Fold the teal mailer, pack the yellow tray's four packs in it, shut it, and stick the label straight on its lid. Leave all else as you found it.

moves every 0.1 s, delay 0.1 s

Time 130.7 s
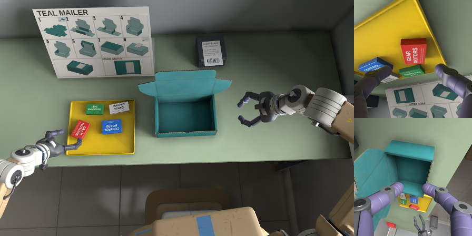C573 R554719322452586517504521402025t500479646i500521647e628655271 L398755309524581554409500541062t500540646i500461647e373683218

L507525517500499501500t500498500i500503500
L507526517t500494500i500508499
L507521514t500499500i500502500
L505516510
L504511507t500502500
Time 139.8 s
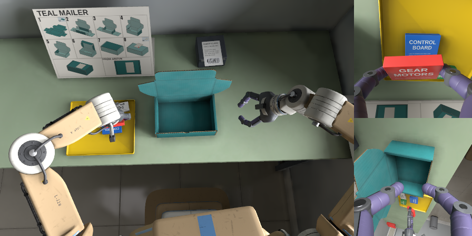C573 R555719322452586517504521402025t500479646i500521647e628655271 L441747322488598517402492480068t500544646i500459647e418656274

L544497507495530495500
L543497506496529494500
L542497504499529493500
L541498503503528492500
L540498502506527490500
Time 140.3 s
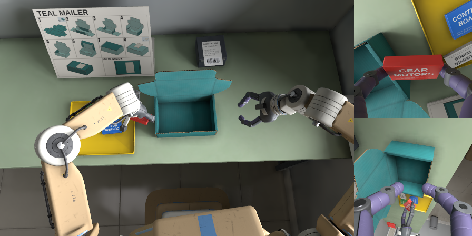C573 R555719322452586517504521402025t500479646i500521647e628655271 L465746326505600509406502535068t500544646i500459647e431658279

L540498502508527488500e501503501
L540499502509527487500
L539499502509527488500
L540498502509527488500
L540498502509526487500
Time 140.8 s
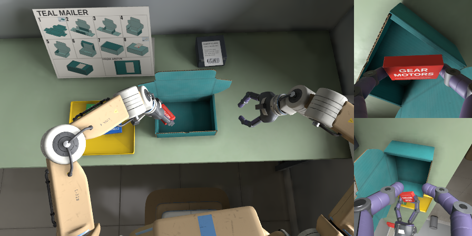C573 R555719321452586517504521402025t500479646i500521647e628655271 L488746328528595512436509577068t500544646i500459647e433660280

L540499502509526487500
L539501503509527488500
L534507503508523490500
L528516504506517491500
L519529504504510494500
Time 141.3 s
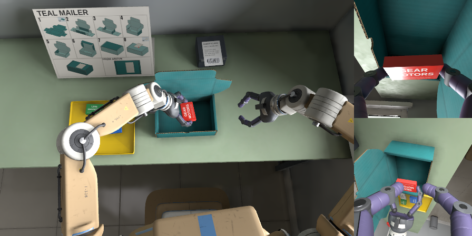C573 R555719322452586517504521402025t500479646i500521647e628655271 L510746330552585506482504598068t500544646i500459647e440668283

L511537504502505497500
L506539503
L503534502
L502527501
L501519500501499500500t500488499i500516498
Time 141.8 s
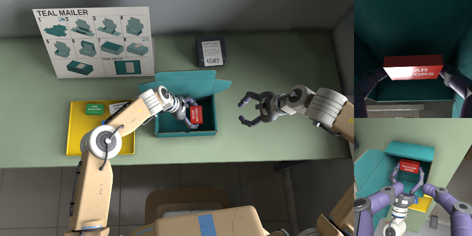C573 R555719322452586517504521402025t500479646i500521647e628655271 L518765333558581501496501600068t500544646i500459647e449684285

L500509499t500496500i500506500
L499502499t500501500i500499500
Lt500503500i500497500
Lt500505500i500495500
Lt500506500i500493500
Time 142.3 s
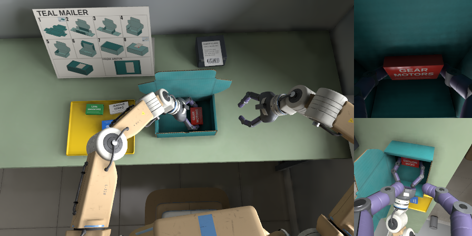C573 R555719321452586517504521402025t500479646i500521647e628655271 L519770334559581502496500600071t500545646i500458647e451688284

Lt500503500i500492500
Li500492500
hold
Li500496499
hold
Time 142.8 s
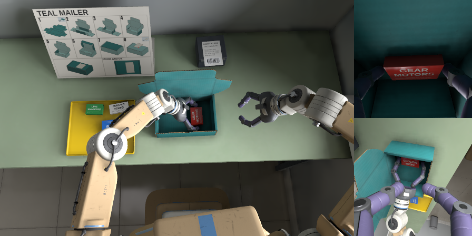C573 R555719321452586517504521402025t500479646i500521647e628655271 L519770334558581502496500600084t500550646i500449647e451688284

Li500499499
Lt500497500i500504501
Lt500492500i500512501
Lt500487499i500519500
L498499498i500518499
L498499498t500507500i500496500
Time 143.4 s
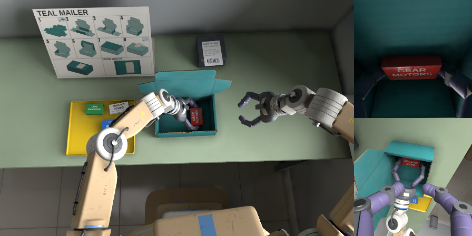C573 R555719321452586517504521402025t500479646i500521647e628655271 L519770334558581502496500600070t500543646i500456647e451688284

L498498498t500509500i500494500
Lt500509500i500492500
Lt500503500
Li500499500
L498489497t500498500
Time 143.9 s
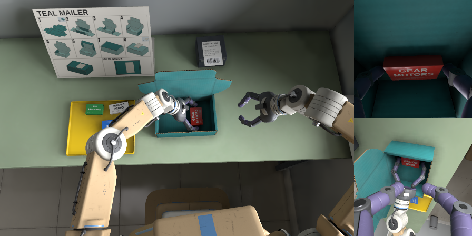C573 R555719322452586517504521402025t500479646i500521647e628655271 L519770334558581502495500600085t500551646i500449647e451688284

L496472496
L493458494
L490451493i500501500
L484456493500500502500t500498500i500503500
L473466494499500505500t500494500i500510500e485468495
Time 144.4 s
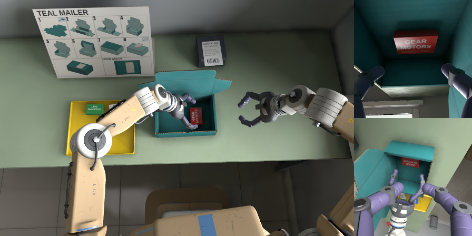C573 R555719321452586517504521402025t500479646i500521647e628655271 L516753332558581503495499600082t500549646i500450647e443676284

L462478494499500508500t500499500i500503500e488472494
L452488494499500511500t500494500i500509500e486476493
L446496495499499513500t500502500i500497500e487484494
L443498495498499514500e487487494
L443499494498499514500t500502500e488491495
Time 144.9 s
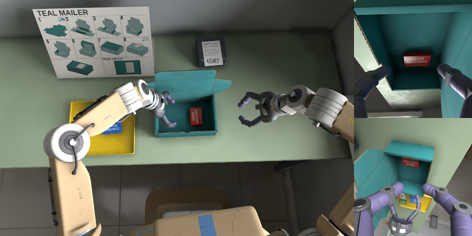C573 R555719321452586517504521402025t500479646i500521647e628656271 L493746329543590503493499600072t500545646i500457647e434662281

L444500494499499514500e488493495
L443500495499499512500i500500499e484498495
L442501494499499508500i500501500e478502494
L442502493t500497500i500503500e469506491
L442504492500499499500t500493500i500509500e461511487
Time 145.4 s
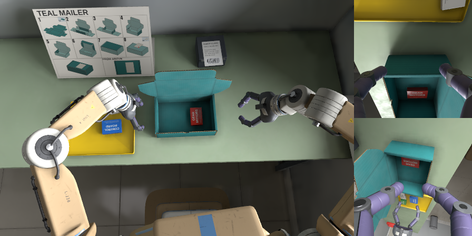C573 R555719322452586517504521402025t500479646i500521647e628656271 L463746327526597503491500600075t500546646i500454646e423659277

L442507491500499495500t500498500i500504500
L443509492500499492500t500501500i500499500e461517482
L444511492501498490500e466520482
L445513492501498489500e470524483
L457511493501499492500e481520489
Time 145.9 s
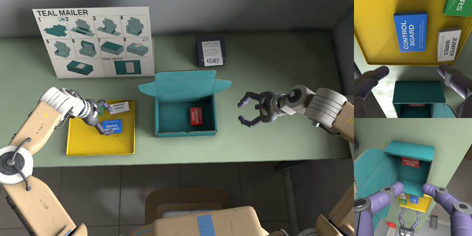C573 R554719321452586517504521402025t500479646i500521647e628655271 L436750323536593504489500599070t500544646i500457647e401666267

L480505496501500496500
L496500498
hold
hold
hold
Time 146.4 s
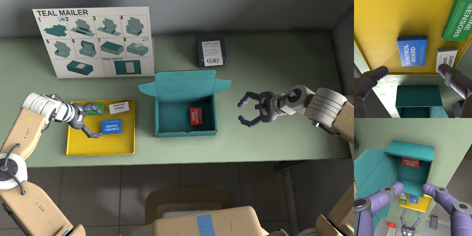C573 R554719322452586517504521402025t500479646i500521647e628656271 L425753322544590505489500599072t500545646i500456647e395671263

hold
L503498500
hold
L502499499
hold
hold
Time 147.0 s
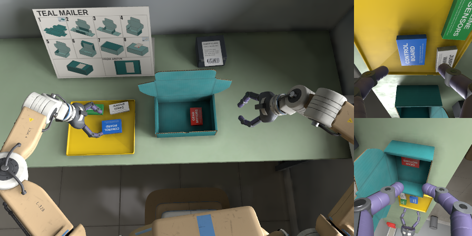C573 R554719321452586517504521402025t500479646i500521647e628656271 L426753322544590505489500599072t500545646i500456647e396671263

L505514499500501500500
L510528499499502500500t500499500i500501500
L511531499t500495500i500507500
L510524500t500499500i500501500
L508519499t500495500i500507500
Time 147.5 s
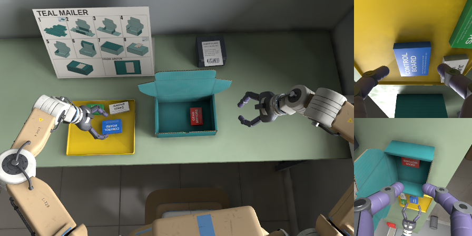C573 R554719322452586517504521402025t500479646i500521647e628656271 L429763322544590503491501600069t500543646i500457647e398676266

L507513499t500501500i500498500
L505507499
Li500497500
hold
Lt500494500i500506500
Lt500498500i500503500
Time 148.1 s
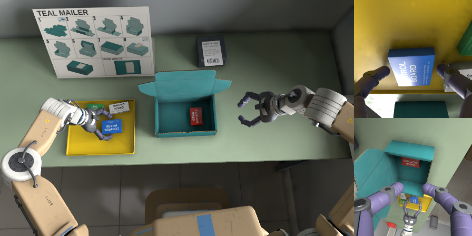C573 R554719321452586517504521402025t500479646i500521647e628656271 L432769323544590504491501600067t500542646i500458647e399680268

Lt500494499i500510499
Lt500495500i500505500
Li500505500
Lt500500501i500501500
L500499498t500496499i500509498
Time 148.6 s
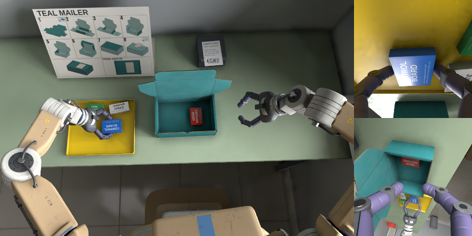C573 R554719321452586517504521402025t500479646i500521647e628656271 L431769323544590504490501600053t500536646i500466646e399680268

Lt500490498i500516497
L501498498t500486497i500520495
L501493499
L500488499t500485497i500520495
L499480498
L497473498500501500500
L496470498
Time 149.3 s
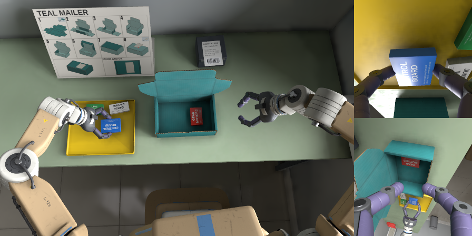C573 R554719322452586517504521402025t500479646i500521647e628656271 L431767322544590504490501600050t500535646i500468646e398678267

L496472499
L498481499500500500500
hold
hold
hold
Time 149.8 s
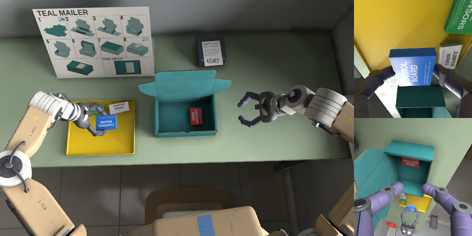C573 R554719321452586517504521402025t500479646i500521647e628656271 L429755322544590504491500600050t500535646i500468646e397672265

hold
L522488501500500507500
L544479503499501514500
L555478505499502515500
L557483505499502513500
L557488505500501509500
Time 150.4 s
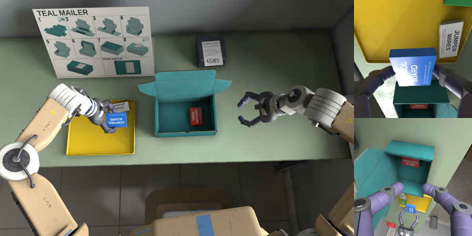C573 R554718321452586517504521402025t500479646i500521647e628656271 L443749324530595502492500600050t500535646i500468646e406666271

L555492504500501504500
L554495505500501498500
L554496505500501494500
L554497505501501489500
L551500505501501486500
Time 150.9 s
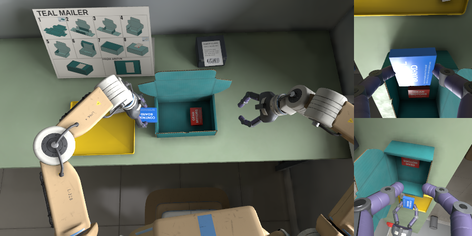C573 R555719321452586517504521402025t500479646i500521647e628656271 L473746328526597501494501600050t500535646i500468646e427665280

L543507505501501487500
L533516505501501490500
L522529504501500494500
L511538503501500497500
L504538502
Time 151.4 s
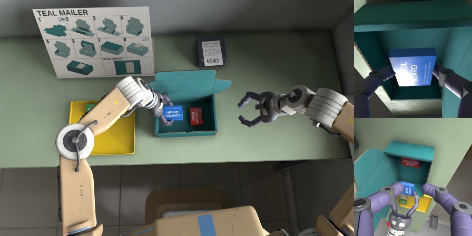C573 R555719321452586517504521402025t500479646i500521647e628656271 L494753331543590501496501600050t500535646i500468646e436675283

L501533501
L500526500
L500517500t500489498i500515497
L499508500t500496499i500505499
Lt500501500i500499500
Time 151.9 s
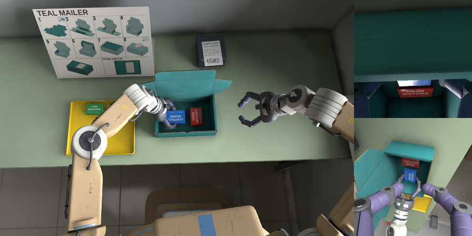C573 R555719322452586517504521402025t500479646i500521647e628656271 L496768332544590501496501600050t500535646i500468646e440685284

Lt500503500i500497500
Lt500505500i500495500
Lt500506500i500494500
Lt500503500
hold
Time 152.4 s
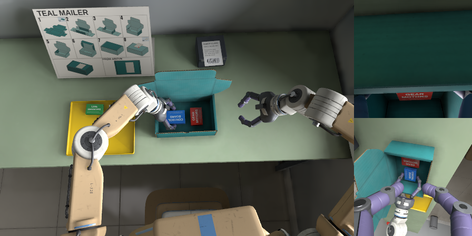C573 R555719321452586517504521402025t500479646i500521647e628656271 L496770333544590502496500600059t500539646i500464646e440686284

hold
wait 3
L498499497
hold
hold
hold
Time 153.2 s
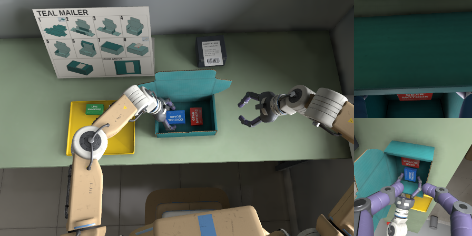C573 R555719321452586517504521402025t500479646i500521647e628656271 L496770332544590502496500600064t500541646i500460646e440686284

L497480497e497485501
L495461496
L491450495500498501500
L486452494499496502500t500501500i500498500
L475462496498491505500
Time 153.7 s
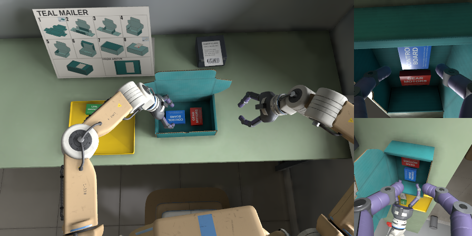C573 R555719321452586517504521402025t500479646i500521647e628655271 L494757332543590503495500600064t500541646i500460646e435676284

L463474497498485508500t500503500i500497500
L453487497497479511500t500502500
L445494499496475513500t500503500i500497500
L444500505496473512500
L447502513497472510500t500503500i500497500
